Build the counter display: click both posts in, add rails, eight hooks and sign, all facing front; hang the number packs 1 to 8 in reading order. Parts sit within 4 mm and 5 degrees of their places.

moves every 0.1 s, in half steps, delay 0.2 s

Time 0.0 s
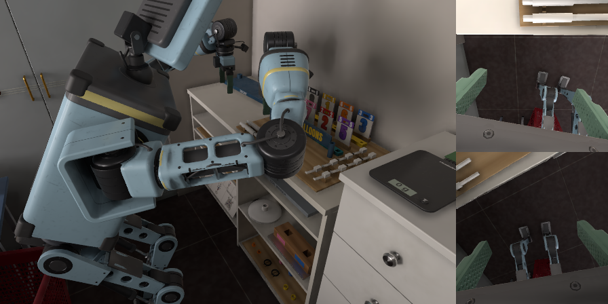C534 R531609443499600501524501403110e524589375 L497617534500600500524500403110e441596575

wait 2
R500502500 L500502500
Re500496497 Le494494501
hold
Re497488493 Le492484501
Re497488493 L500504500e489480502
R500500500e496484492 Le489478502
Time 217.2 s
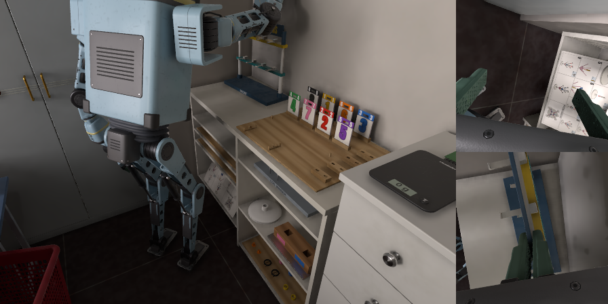C534 R542581660479593529585503553004e539561575 L370757601546580539572441537110e332637574

R498508499498500501540
R498508499498500501540
R500504500500500500540
R500498500500500500540
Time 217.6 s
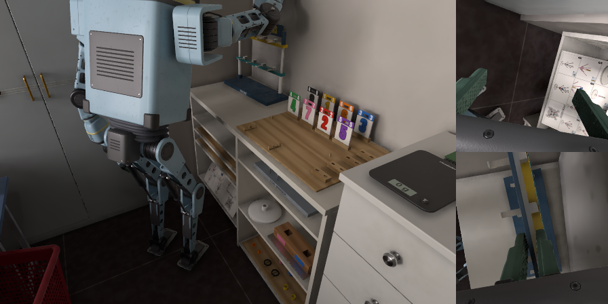C534 R542582660479594528585503553020e539562575 L370757601546580539572441537110e332637574

R501498498500500500540
R500498500500500500529
hold
hold
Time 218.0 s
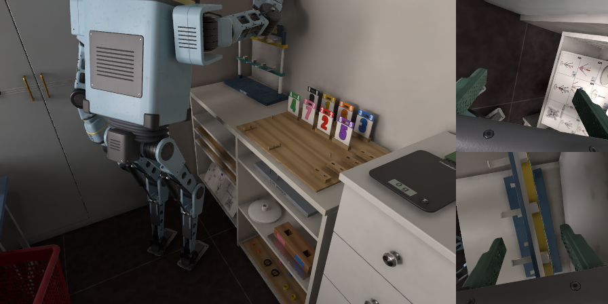C534 R542582660479594528585503553084e539562575 L371757601546580539572441537110e332637574

hold
R503488497
R504476493
R507470489
R510472486
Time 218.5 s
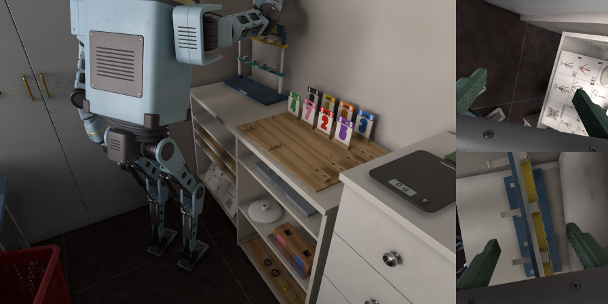C534 R542581659479594528585503553085e539561575 L370757601546580539572441537110e332637574

R514484479502506501500
R518500470504512501500e535516462
R526514457504518501500
R530520448504522499500
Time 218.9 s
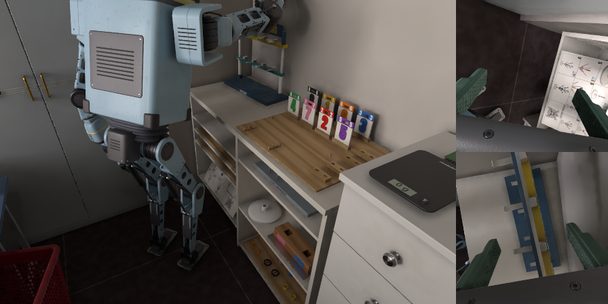C534 R544575656480593529586503551085e541559573 L370757601546580539572441537110e332637574

R535528437506526500500
R542530428508530500500
R545536423509534498500
R546538419509534498500
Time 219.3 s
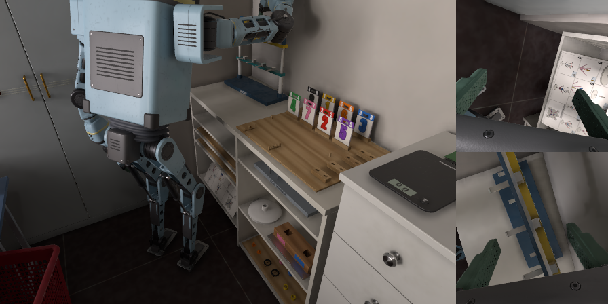C534 R551580645486592536593500536085e551568559 L371757601546580539572441537110e333637574

R544540418506534500500
R544542418506534500500
R542546418507534498500e517510387
R540546417507534496500e509498385
